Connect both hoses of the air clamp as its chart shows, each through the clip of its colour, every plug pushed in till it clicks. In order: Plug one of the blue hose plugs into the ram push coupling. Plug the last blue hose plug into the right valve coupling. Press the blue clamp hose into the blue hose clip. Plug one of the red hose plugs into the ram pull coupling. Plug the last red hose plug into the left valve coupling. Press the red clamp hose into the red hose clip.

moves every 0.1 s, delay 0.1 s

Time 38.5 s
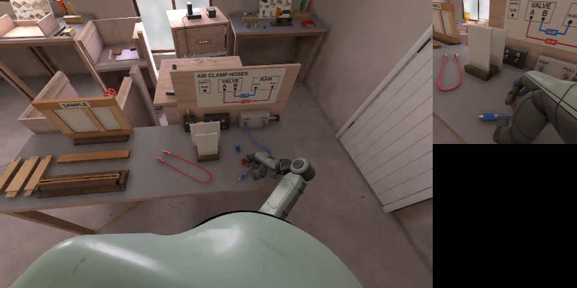C553 R540690350455589490467494594015t522532628i523580630m508552589r486548579e525662266 E528553

R498509492497495501500
hold
hold
hold
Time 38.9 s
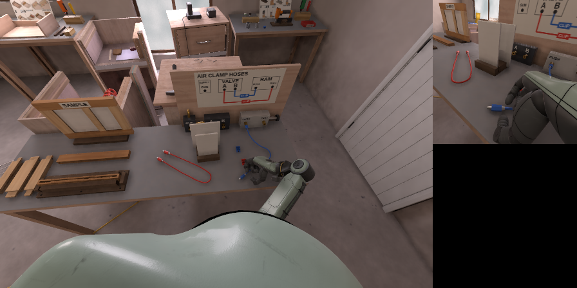C553 R539693347454588484461496592015t522532628i523580630m508552589r486548579e526661267 E528553

R496502501500499500500
R491504503500498500500
R486506504500497501500
R484508505500496501500
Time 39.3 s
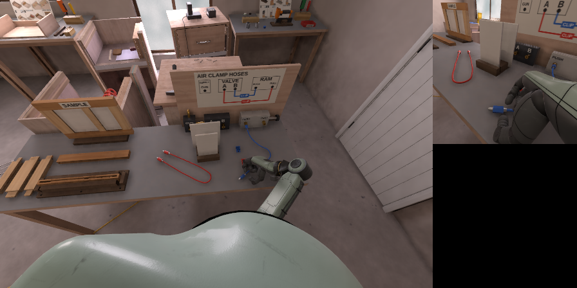C553 R536694348455587483459496591015t522532628i523580630m508552589r486548579e525661267 E528553

R489511504500497500500
R495513502
R498512500
R498508500
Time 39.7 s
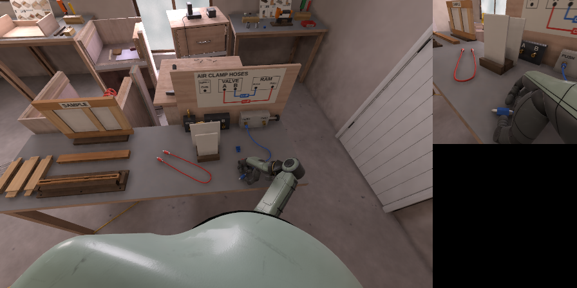C553 R532699349455587481455497589015t522532628i523580630m508552589r486548579e524661268 E528553

R499504500
hold
hold
Rt499501501i500499500
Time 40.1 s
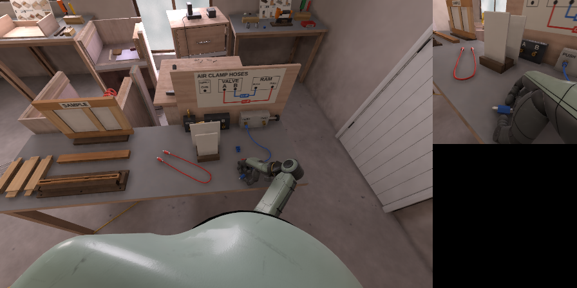C553 R532700349455587481455496589015t523533628i523580630m508552589r486548579e524661268 E528553

Rt499504501i500495501
hold
Ri500495500
Rt499503500i501494500
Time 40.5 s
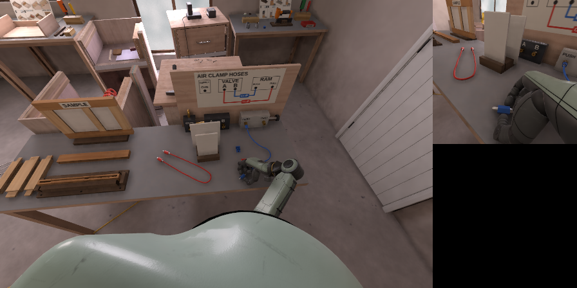C553 R532700349455587481455496589010t523535629i523576631m508552589r486548579e524661268 E528553

Ri501494500
Rt499502500i501495500
Rt499503500i500499499
Rt500507497i502491495m500500499r500500499
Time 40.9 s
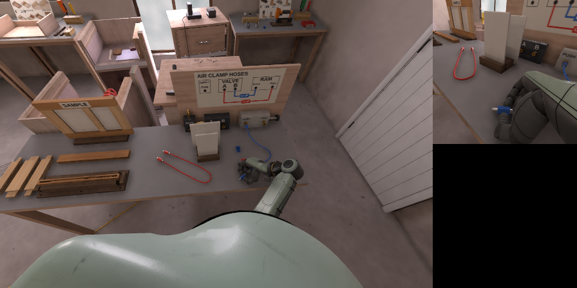C553 R532700349455587481456496589005t523537628i524571631m508552589r486548579e524662268 E528553

Rt501516492i503483490m500500496r500500496
Rt502523488i505477486
Rt502523488i503478487m500500496r500500496
Rm500500496r500500497
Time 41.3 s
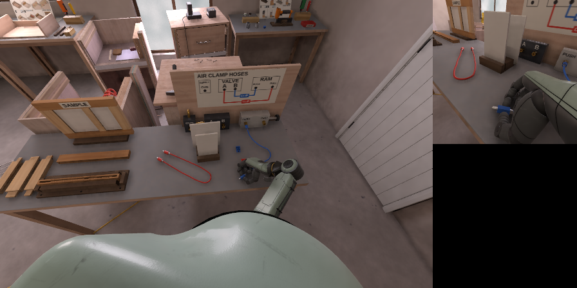C553 R532700349455587481456496589002t523539628i526568629m508552585r486549576e524662268 E528553

Rm500500496r500500497
Rt502523487m500500496r500501497
R499499500i504479487m500500496r500501497
R499496500
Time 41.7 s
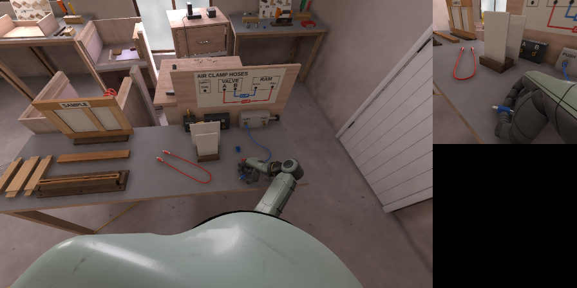C553 R532700349455587481456496589002t523539628i525568629m508552581r486549572e524661268 E528553

R500491500t502522488i504480488m500500497r500501497
R501488499t501518491i503484491m500500497r500501497
R501488499t501513494i503487494m500500497r500501497
R500490499t500510495i502490495m500501498r500501497
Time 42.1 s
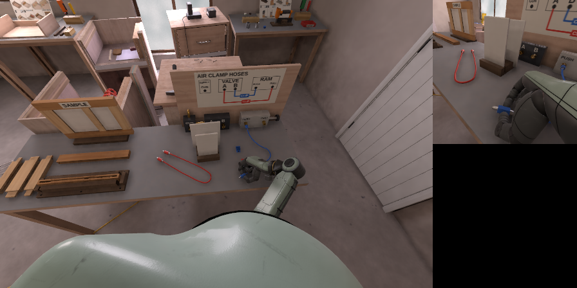C553 R532696349455587481456496590002t523539629i525568630m508552577r486550568e524661268 E528553

R500494500m500502499r500502498
Rr500501499
hold
hold
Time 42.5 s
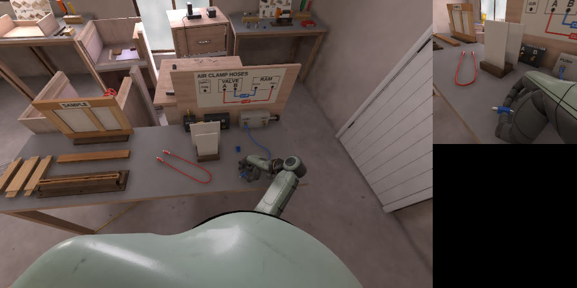C553 R532694349455587481456496590004t522538629i525568630m508554575r486552566e524661268 E528553

R500496503500503500500
R499490506500506499500
R499483510500511498500
R499478514500517497500
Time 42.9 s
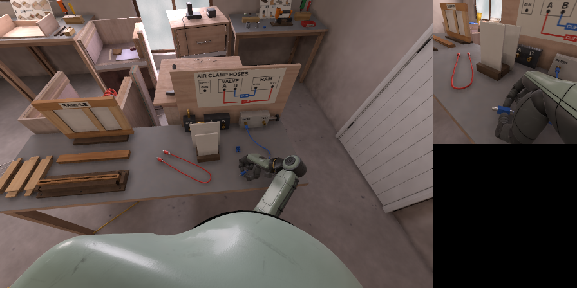C553 R532691351455588484462497592004t522538629i525568630m508554575r486552566e523662267 E528553

R498474518499522496500t502512494i502489494r500500501
R498473522498526497500t502515493i502487492
R497477523495528498500t503517492i503484491
R498483523493529499500t503519490i504483489
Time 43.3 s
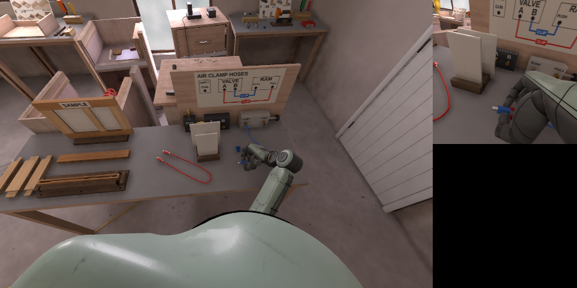C553 R531679362456590498502503600004t523538629i525568630m508554575r486552567e519663266 E528553

R499486523492529499500t503522489i504481488
R498488523491530500500t503524487i505479486
R497491523490529502500
R496494524489529503500
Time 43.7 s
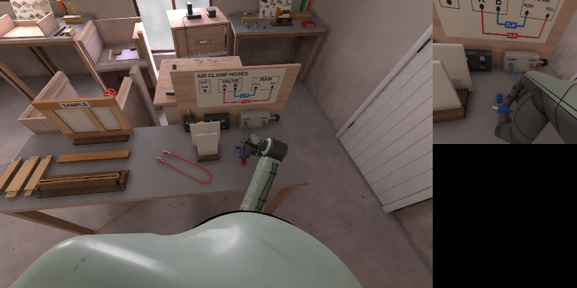C553 R531674373456590505545517588003t523539628i525567630m508554575r486552567e517661272 E528553

R496498524488528505500
R496500524487527508500
R496502523487527509500
R495504523488526509500
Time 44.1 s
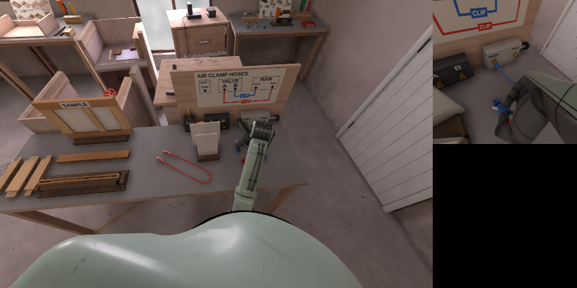C553 R529673382450586508570536561003t523539629i525567630m508554575r486552567e517658282 E528553

R493506524489525510500
R491509525490525511500
R487514526491524512500
R484517527494522513500
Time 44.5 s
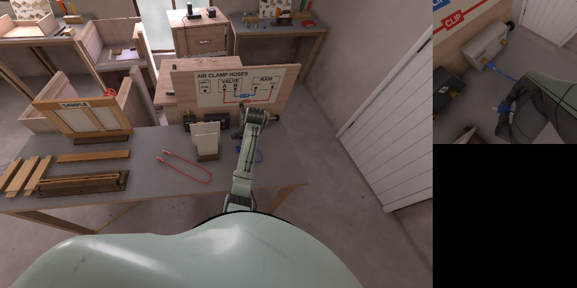C553 R525677393440579515580556524003t523539629i525567630m508554575r486552567e518652295 E528553

R483518528496520512500
R482518527498517510500
R482517523499513506500
R483514519500509504500
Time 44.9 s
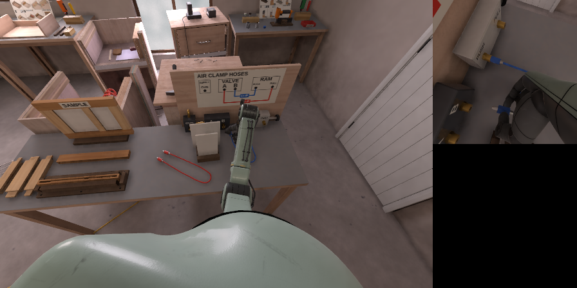C553 R517685406434569528572570498003t523539629i525567630m508554575r486552567e517646303 E528553

R486510515501505502500
R489507511501503500500
R492505507
R495504504500501500500t502522488i504480487
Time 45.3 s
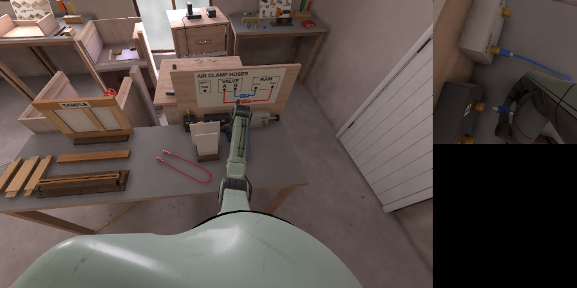C553 R511689412434568533570571493003t523539629i525567630m508554575r486552567e515644307 E528553

R498502502500501500500t502518491i503484490m500500499r500501499
Rt502513494i503487493m500501498r500501498
Rt501510495i501490495m500500499r500501499
hold
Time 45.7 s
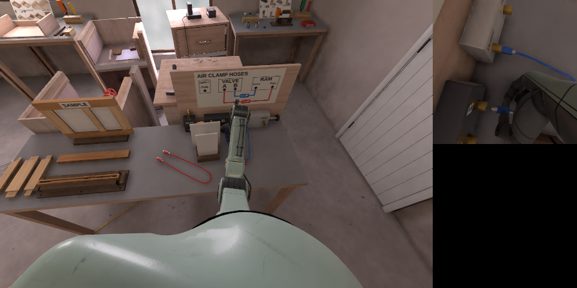C553 R510690413435568534570571492004t522538629i529567630m508555574r486553566e514644308 E528553

Rt502511495m500499501r500499501
hold
hold
hold
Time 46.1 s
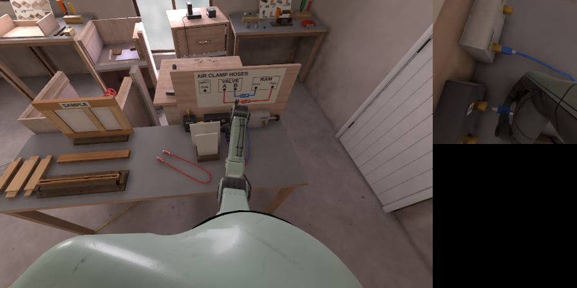C553 R510690413435568534570571492004t523538629i525568630m508554575r486552567e514644307 E528553

hold
R500499502499500500500
R500499504497500499500
R499498505496500499500
R499499504496500500500
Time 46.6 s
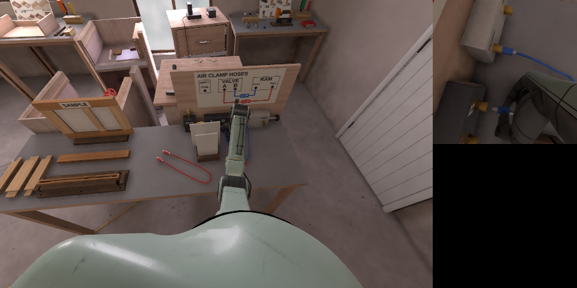C553 R510690414435569532570571491004t523538629i525568630m508554575r486552567e514642309 E528553

hold
R500499501
hold
hold
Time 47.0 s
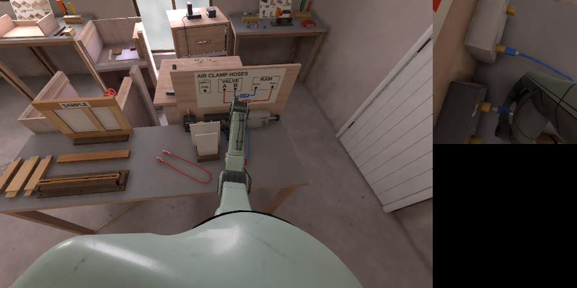C553 R510689415435570530570570488004t523538629i525567630m508554575r486552567e514640312 E528553

hold
hold
hold
hold
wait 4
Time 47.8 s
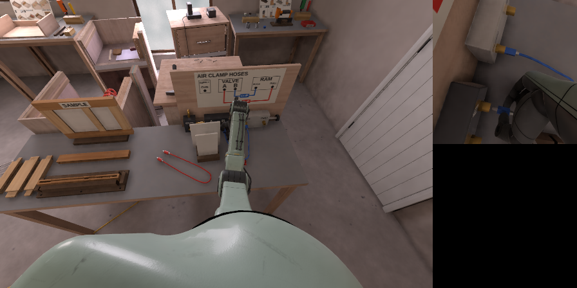C553 R510689415435570530570570488003t523538629i525567630m508554575r486552567e514640312 E528553

hold
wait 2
R500501500502499500500
R500502501503499500500
R500501502502500500500
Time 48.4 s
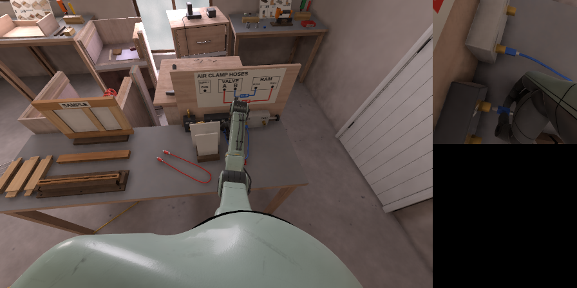C553 R510689415435569530570570490003t523538629i525567630m508554575r486552567e514640312 E528553

R500500503
R499500503
R499501504
R499500504
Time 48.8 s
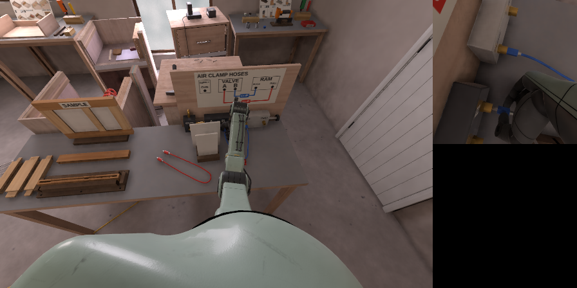C553 R510690416435569532570571491003t523538629i525567630m508554575r486552567e514640312 E528553

R500500503t502512495i502489494m500500501
R500500503t503515493i503487492
Rt503517492i503485491
Rt504519490i503483489
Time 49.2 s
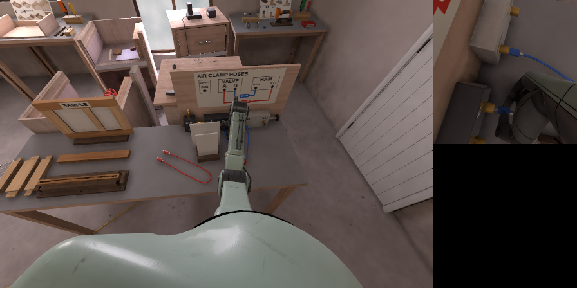C553 R510690418435569532570571491003t522538629i525567630m508554575r486552567e514639313 E528553

Rt504522489i501481487
Rt505524487i503479486
hold
hold
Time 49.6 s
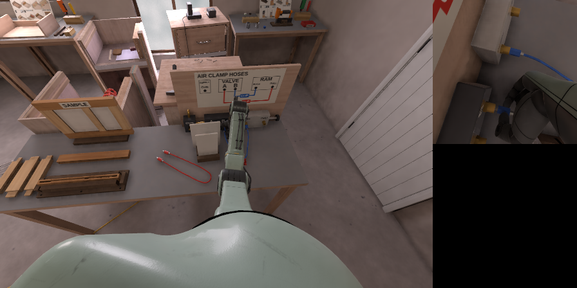C553 R510690418435569532570571491003t522538629i525567630m508554576r486552567e514639313 E528553

R500501500500500500500t504524487
hold
R500500502
R500500505500499500500
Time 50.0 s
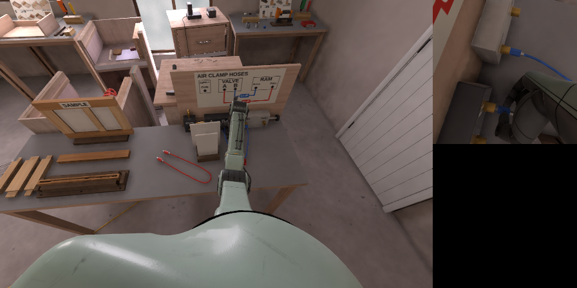C553 R510690418435569532570571492003t522538629i525567630m508554576r486552567e514639313 E528553

R499498508
R499497510500499500500
R499497511
R499497511500499500500
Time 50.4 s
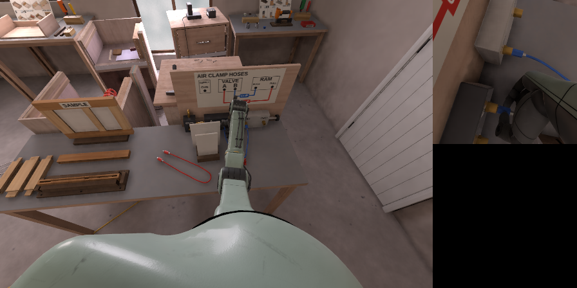C553 R509689420434569531571570492003t522539628i525567630m508554576r486552567e514637315 E528553

R498496510
hold
R499497507
R499498505
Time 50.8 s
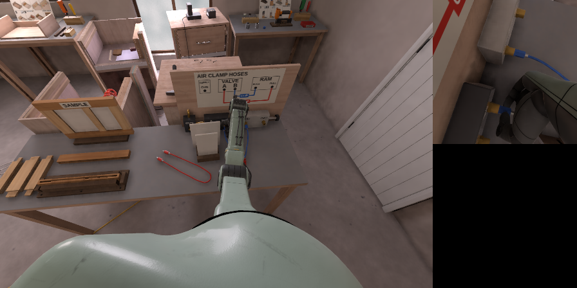C553 R509689421434569530571570492002t521540628i525568630m508554576r486552567e514636317 E528553

R499500502
R500501500
R501501499
Rt504523487
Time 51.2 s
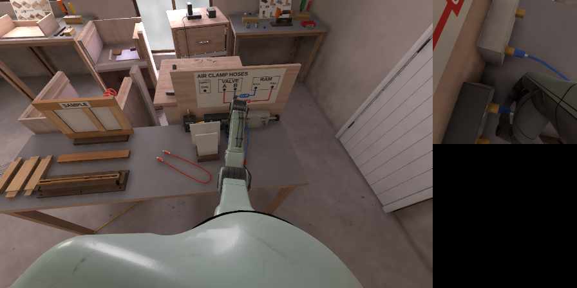C553 R510690420434569531571571493003t522539628i525568630m508554576r486552567e514638315 E528553

hold
hold
Rt502515493i503487493
Rt500503499i500497499
Rt500499500i499500500
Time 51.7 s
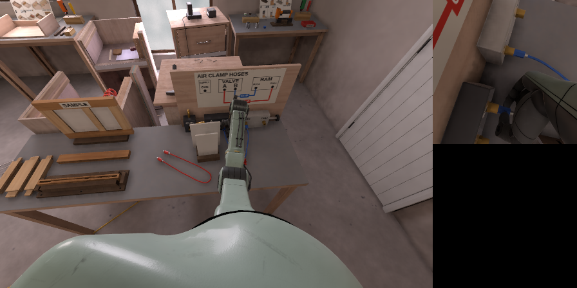C553 R510690420434569530571570493003t522539629i525568630m508554576r486552567e514638315 E528553

Ri497501500
Rt500500499
Rt500499499i500501499
Rt500496499i499504499
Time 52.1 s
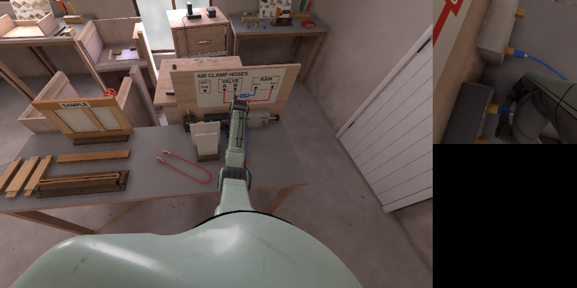C553 R510690420434569530571570493005t522537629i524569631m508554576r486552567e514637315 E528553

Rt501492500i499511500m500499506r500498505
Rt501491502i499512500m500498509r500498506
Rt500497501i499507501m500499510r500500508
R500499500t500502500m500500507r500499507
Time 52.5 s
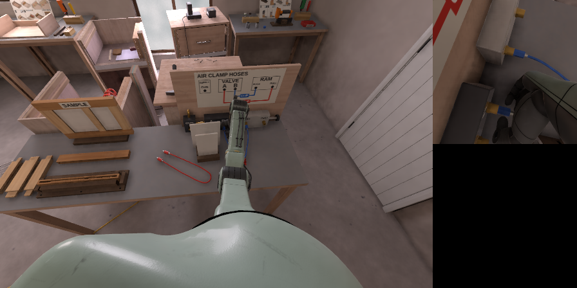C553 R510690419434569530571570493019t522529629i523580630m508552582r487550572e514637315 E528553

R502498500t500504499m499500505r500499506
R504497499r500498504
R506494498m500500502
R508491496500498500500r500500501
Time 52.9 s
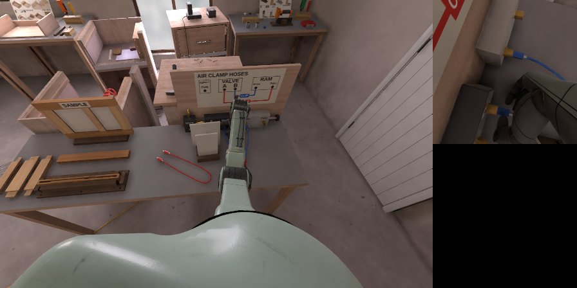C553 R511689419434569530571570493015t522532629i523580631m508552589r487548579e515637315 E528553

R511488493500496498500r500500501
R513486489499492496500
R513484484498485493500
R513483479497479489500
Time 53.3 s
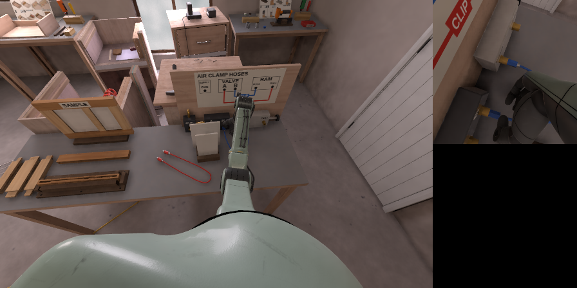C553 R516683415435572523574567499015t522532629i523580631m508552589r487548580e517638314 E528553

R514484474498474486500
R514487471499470484500
R513490469500468482500
R511494469502468482500
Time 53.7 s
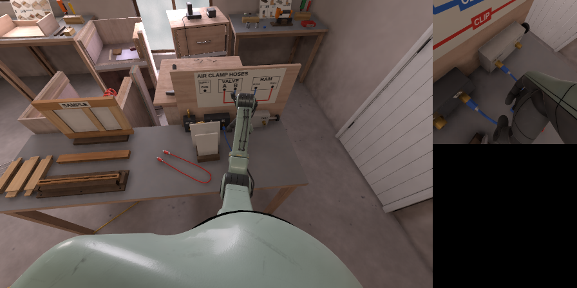C553 R523677402449586498581549531015t522532629i523580631m508552589r487548580e516641310 E528553

R509498467505468483500
R508502465507468484500
R506505465508468485500
R505508467510468486500
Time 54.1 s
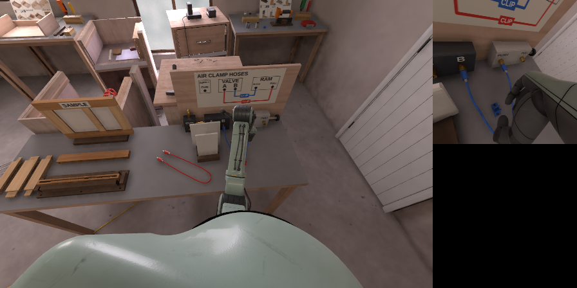C553 R528677387477596488566525571015t522532629i523580631m508552589r487548580e514652296 E528553

R504514469511469488500
R503517471511473491500
R503518476509479494500
R502517482507486496500
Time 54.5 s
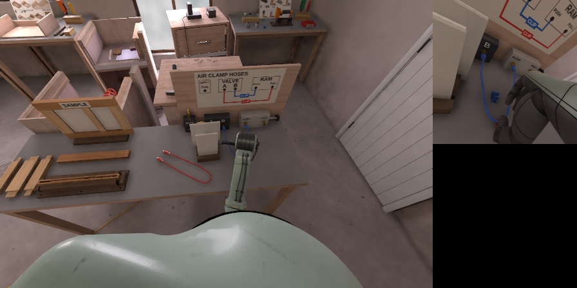C553 R530683374497600498532503595015t522532629i523580631m508552589r487548580e511662272 E528553

R500513489504492498500
R500509495
R500504499500499500500
hold
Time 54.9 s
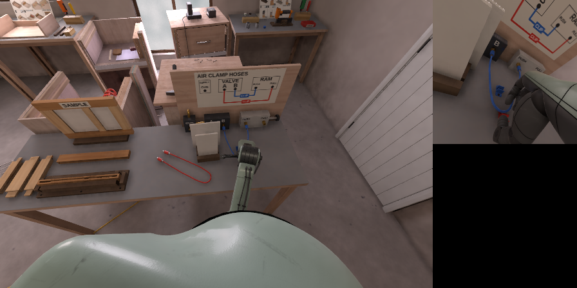C553 R531688370500600503521497598015t522532629i523580631m508552589r487548580e510664261 E528553

hold
R499503503501503500500t500502500i500498500
R497507506501507500500t500504499i501496499m500500499r500500499
R497512507500508499500t500501500i500498500m500500501r500501500
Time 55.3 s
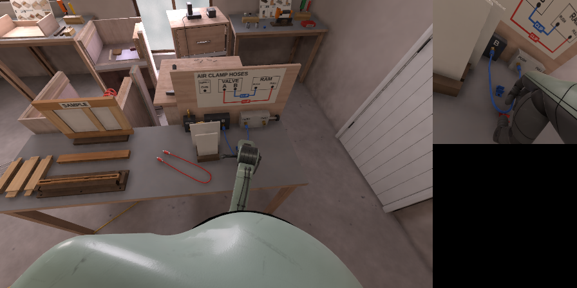C553 R530689371500600504524496597014t522533629i523580631m508552589r487548580e510664261 E528553

R498514507500507499500t500502499i500497499m499500500r500500499
R499512504t500506498i501494497m500500497r500500497
R500508502501501500500t500500501i500501500m500501500r500499500
R500505500m500500501r500500501
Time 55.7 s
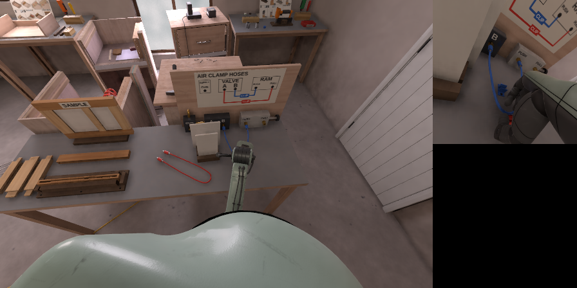C553 R530694373501600504532496595007t522538627i524574629m508552588r487549578e509664261 E528553

Ri499504502
Rt500498500
hold
Rt500502500i500498500
Rt500505500i501495500
hold
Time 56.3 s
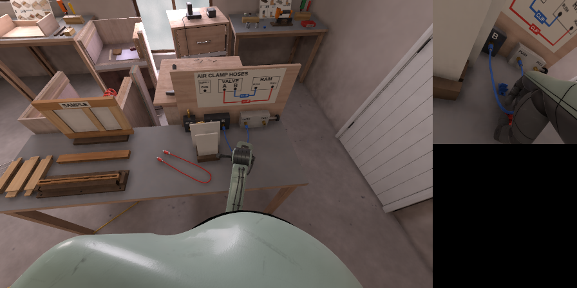C553 R530695373501600504532496595010t522535629i523577631m508552589r487549579e509664260 E528553

Ri501495500
Ri500495500
Rt500501500i500495500
Rt500501500i500495500
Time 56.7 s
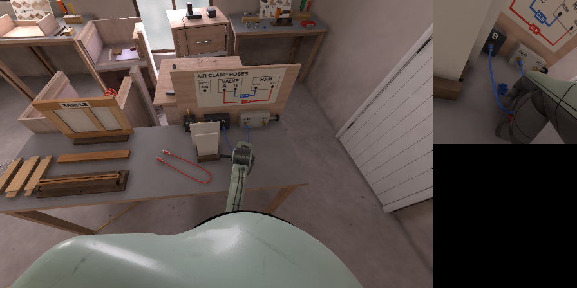C553 R530695373501600504532496595003t522540629i524571631m508552589r487549579e509664260 E528553

Rt500503500i501495500
Rt500504500i501495500
Rt500504500i501495500
Rt500504500i501495499
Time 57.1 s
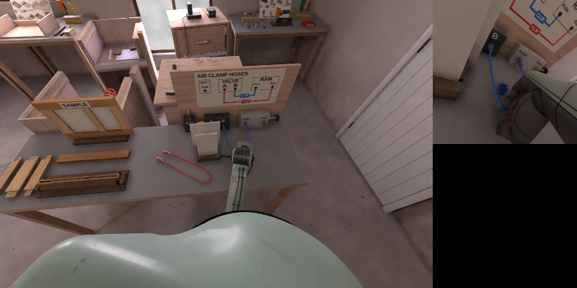C553 R530695373501600504532496595000t522543629i525566631m508552589r487549579e509664260 E528553

Rt500504500i501495499
Rt500505499i501494498
Rt500501499i500498499
Rt500507496i500493496m500500498r500500499
Rt501513493i502488492m500500496r500500496
Rt502517491i503484490
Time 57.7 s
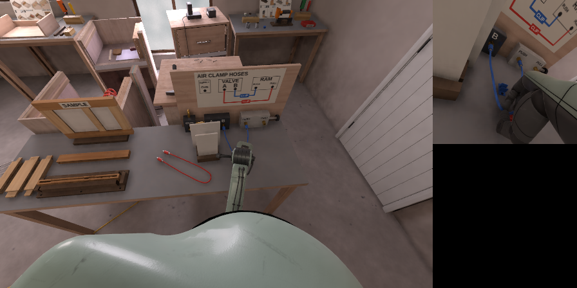C553 R530695373501600504532496595000t522544629i525564632m508552588r487549579e509664260 E528553

Rt502516491i503485490m500500496r500500496
R500499500m500500496r500500497
R501497501500499500500m500500496r500500497
R502495502500498500500m500500496r500501497
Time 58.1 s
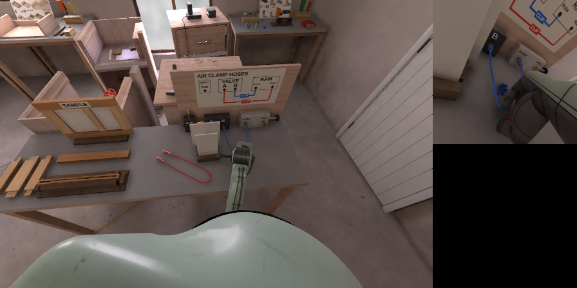C553 R530695374501600504532496595000t523545629i526563631m508552583r487549574e509664260 E528553

R505494507500496500500m500500496r500501497
R508493512500495500500r500501497
R510494517500494500500m500500497r500501497
R512497521500492500500m500501497r500501497
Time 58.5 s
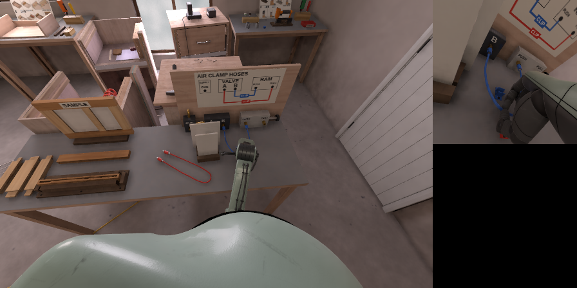C553 R532692377501600504526496597000t523545629i526563631m508552579r487550570e510664264 E528553

R512499523500492500500r500501498
R509500524500493500500m500501498r500501498
R507500523500493500500
R505501521501494500500
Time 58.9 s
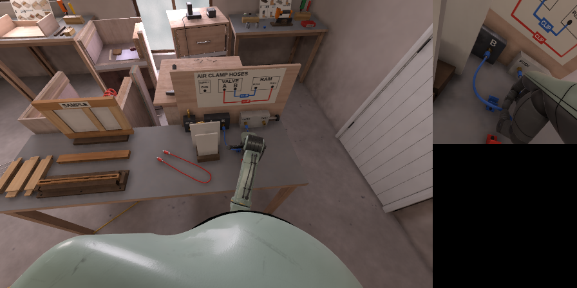C553 R536692387500600503514497599000t523545629i526563631m508554576r486551567e514661274 E528553

R503501515501496500500
R501500508500498500500
R500500504
hold
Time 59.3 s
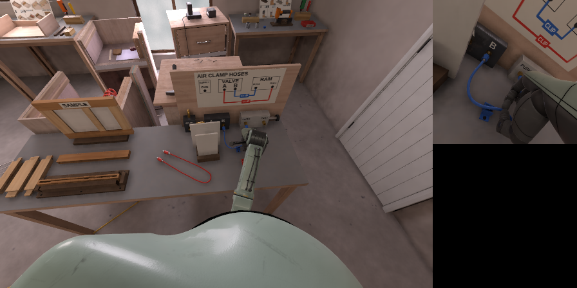C553 R538692393500600503509497600000t523545629i526563631m508554575r486551567e517659281 E528553

R500500500
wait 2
R502502501500499500500
R503504502
R503506502
